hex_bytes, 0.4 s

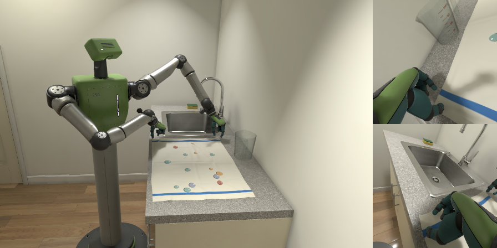R -170 663 1516, -16 96 21, 65 -6 76, 18, tips 15 24 124, 15 70 126, 7 43 75, -10 40 66, -21 39 59. L 238 664 1567, 1 100 1, -86 1 51, 19, tips 15 -23 125, 15 -71 126, 6 -43 72, -10 -40 66, -21 -39 59. Camera 701, 2 36 93, 100 -4 0

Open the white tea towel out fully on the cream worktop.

7F080A82F800800800CF4800800800800800800800800800800800800800800800812833832800800800CB68008008008008008007FF804811800800800800800800
